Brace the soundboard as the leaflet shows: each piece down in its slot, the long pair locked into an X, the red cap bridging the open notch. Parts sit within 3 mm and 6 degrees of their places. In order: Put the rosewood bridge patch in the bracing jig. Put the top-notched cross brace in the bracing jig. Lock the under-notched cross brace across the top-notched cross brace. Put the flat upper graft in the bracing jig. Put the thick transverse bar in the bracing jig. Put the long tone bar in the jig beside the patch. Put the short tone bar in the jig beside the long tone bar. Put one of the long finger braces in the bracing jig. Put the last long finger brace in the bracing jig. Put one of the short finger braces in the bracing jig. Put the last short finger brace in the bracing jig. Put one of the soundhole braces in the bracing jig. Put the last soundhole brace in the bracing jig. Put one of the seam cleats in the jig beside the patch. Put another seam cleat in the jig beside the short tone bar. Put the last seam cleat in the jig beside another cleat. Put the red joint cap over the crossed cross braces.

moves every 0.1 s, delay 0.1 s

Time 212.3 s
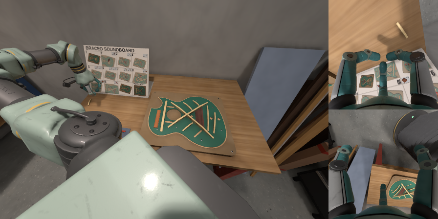C550 R611580237500600500409499541142t500418647i571541647m429541647e628532170 L393614382502600500400502507016t500516633i513492633m486492633e385540313 E545550

L468528498500486502500
L484524497
L494514498
L499508498
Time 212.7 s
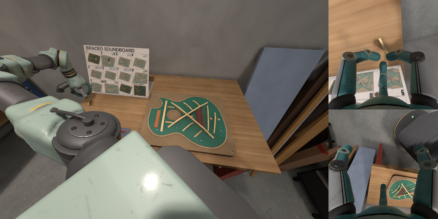C550 R611580237500600500409499541142t500418647i571541647m429541647e629532170 L379622382501600499401501485016t500516633i513492633m486492633e385545314 E545550

hold
L500501498
hold
hold
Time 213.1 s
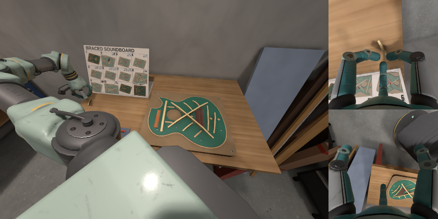C550 R611580237500600500409499541142t500418647i571541647m429541647e628532170 L378625382500600500401500484016t500516633i513492633m486492633e385545315 E545550

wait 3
L501498498
hold
L501498498
hold
hold
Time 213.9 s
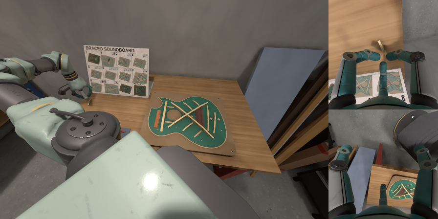C550 R611580237500600500409499541142t500418647i571541647m429541647e628532170 L379625382500600500401500485016t500516633i513492633m486492633e385545315 E545550

L501506497500502500500t500504500i504498500m496498500
L502513496500505500500
L503517497500506500500
L502515498500505500500i502499500m498499500
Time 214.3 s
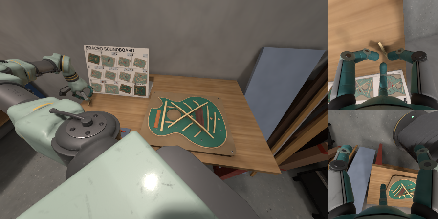C550 R611580237500600500409499541142t500418647i571541647m429541647e628532170 L379628381500600499401500488023t500520633i516490633m483491633e385546315 E545550

L501511498t500501500
L500507498
L500504498
L500502499
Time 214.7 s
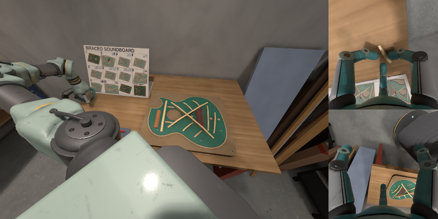C550 R611580237500600500409499541142t500418647i571541647m429541647e628532170 L380632381500600499400500491025t500521633i518490633m482490633e385548315 E545550

L499501499
hold
hold
hold
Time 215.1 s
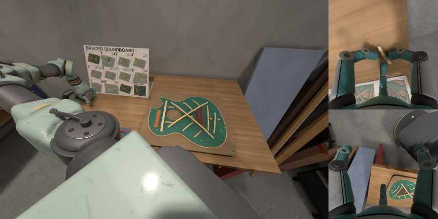C550 R611580237500600500409499541142t500418647i571541647m429541647e628532170 L379633381500600499400500491025t500521633i518490633m482490633e385548316 E545550

L500499499t500495500i496502500m504502500
Li495503500
Lt500495500m504502500
Lt500496500i495503500m504503500
Lt500496500i495503500m504503500
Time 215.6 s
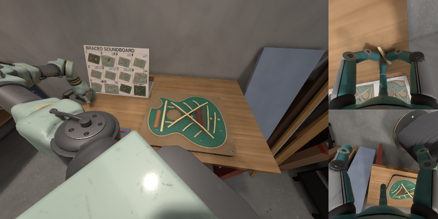C550 R611580237500600500409499541142t500418647i571541647m429541647e628532170 L379633381500600499400500491015t500515633i513492633m486492633e385548316 E545550

Lt500496500i495503500m504503500
Lt500495500i495503500m505502500
Lt500500499i500501499m505502499
Lm505503499
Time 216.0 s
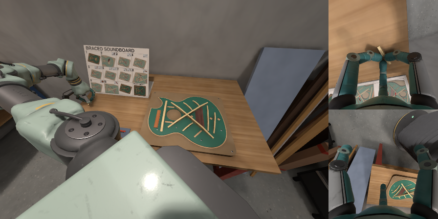C550 R611580237500600500409499541142t500418647i571541647m429541647e628532170 L379633381500600499400500491007t500512634i509494634m490494634e385548316 E545550

L500497499m505504499
L500494499t500498499i498501499m501502499
L500491498t500495498i495503498m502502497
L500488498
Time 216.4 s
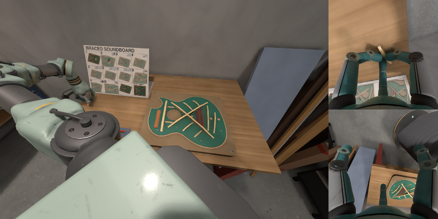C550 R611580237500600500409500541142t500418647i571541647m429541647e628532170 L379632381500600499400500491005t500514633i509495632m494495633e386548316 E545550

L500485498i497503498m502503497
L500483498i497503497
L500484499e499497497
L500487499
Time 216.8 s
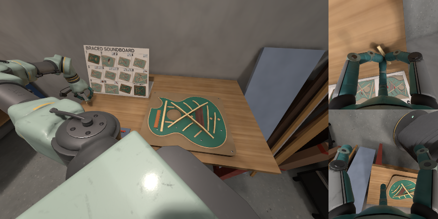C550 R611580237500600500409499541142t500418647i571541647m429541647e628532170 L379628381500600499400500491005t500513634i507495632m493495632e385546315 E545550

L501491500
L500495499
L500497499
hold
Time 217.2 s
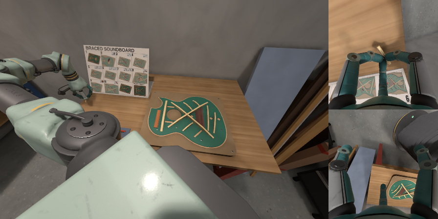C550 R611580237500600500409499541142t500418647i571541647m429541647e628532170 L379625381500600499400500491005t500513634i508495632m493495632e385545314 E545550

hold
L505482497501501500500
L514467494501502500500
L534463485502506500500
L555470477502509500500e493484476
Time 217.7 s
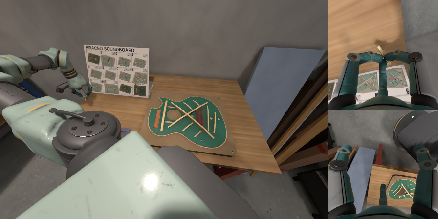C550 R611580237500600500409500541142t500418647i571541647m429541647e629532170 L382619380500600500400500492005t500513634i508495632m493495632e385543312 E545550

L571483471503512500500e493492478
L579493470503513500500e496499488
L582499470503513499500
L583500471503513499500
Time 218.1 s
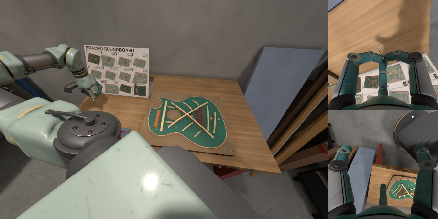C550 R611580237500600500409499541142t500418647i571541647m429541647e628532170 L405614372499600504400499506005t500513634i507495632m493495632e382539306 E545550

L583499472503514499500
L582498472503514499500
L582499473503514499500e512512534
L582500475503513498500e518518544
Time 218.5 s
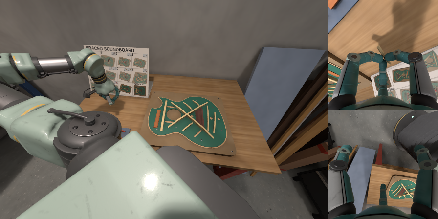C550 R611580237500600500409500541142t500418647i571541647m429541647e628532170 L433614363501600507402499521005t500513634i507495632m493495632e383539309 E545550

L583501477503513498500
L583501479503513498500
L581501480502514499500
L580500481502514499500
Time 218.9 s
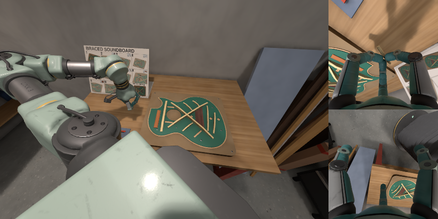C550 R611580237500600500409499541142t500418647i571541647m429541647e628532170 L461615356503599511407499536005t500513634i507495632m493495632e391546326 E545550

L581498480502514498500
L583495478502513498500
L583494476503513498500
L581493474503513498500
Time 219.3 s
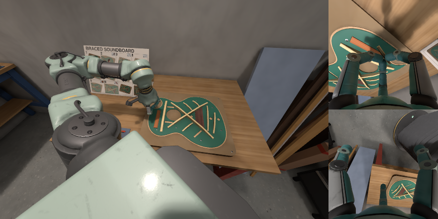C550 R610580237500600500409500541142t500418647i571541647m429541647e628532170 L488615350506599512413499550005t500513634i507495632m493495632e412556349 E545550

L578494469503514497500
L575495464503514497500e600512531
L572496458503514497500e603508521
L570498455503513498500
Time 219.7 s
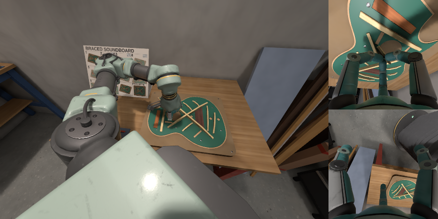C550 R610580237500600500409500541142t500418647i571541647m429541647e628532169 L515613340511598514422499563005t500513634i507495632m493495632e444564364 E545550

L570500454503513498500
L568504455502513498500
L555514463502511498500
L539523473501507498500
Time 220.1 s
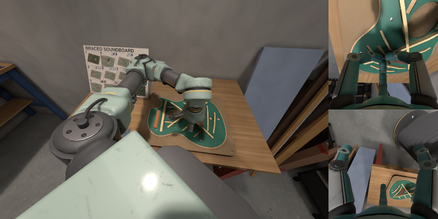C550 R610580237500600500409499541142t500418647i571541647m429541647e627532170 L538614325515598515433498574005t500513634i507495632m493495632e478565366 E545550

L521523485
L508518494
L501511498
L499508499
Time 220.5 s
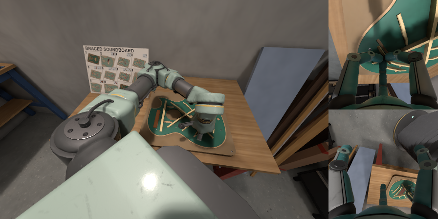C550 R610580237499600500409499541142t500418647i571541647m429541647e627532170 L546621320516597516436499577005t500513634i507495632m493495632e491571363 E545550

L499504499
R499499500
hold
hold
hold
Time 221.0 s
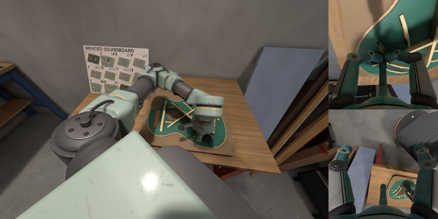C550 R610580237499600501409499541142t500418647i571541647m429541647e627532170 L546623320517597515436499577005t500513634i507495632m493495632e490572363 E545550

hold
L498499500
L497500501
hold
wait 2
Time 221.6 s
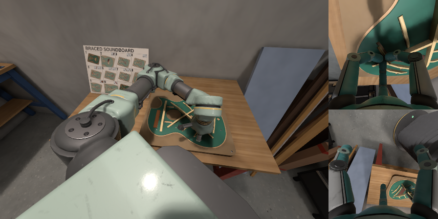C550 R610580237499600500409499541142t500418647i571541647m429541647e627532170 L546623320517597515436499577005t500513634i507495632m493495632e490572363 E545550

hold
L499499499501500504500
L499500498502499507500
L499502498502499507500
L499505499
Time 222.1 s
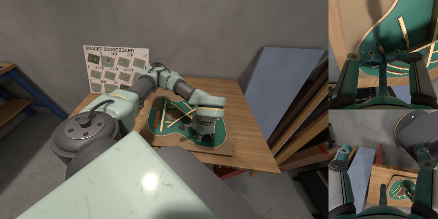C550 R610580237500600500409499541142t500418647i571541647m429541647e627532170 L546623320512598517436495576005t500513634i507495632m493495632e492572363 E545550

L499505499
L499504500
L498502500
L498501501
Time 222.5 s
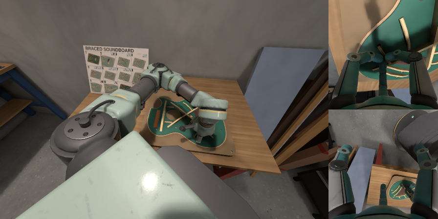C550 R610580237499600500409499541142t500418647i571541647m429541647e627532170 L545625320510598517435493576005t500513634i507495632m493495632e494572362 E545550

L497501502501500501500
L498502502502499501500
L499501501503499502500
L499501499504499503500
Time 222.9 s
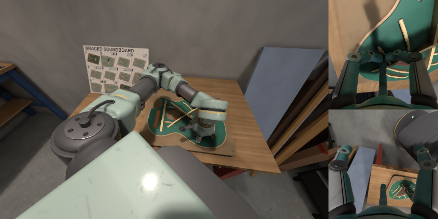C550 R610580237499600500409499541142t500418647i571541647m429541647e627532170 L545626321508598519435491576005t500513634i507495632m493495632e494572362 E545550

L499500498503499503500
L498501497502499503500
L498501498499499506500
L499501499496499509500
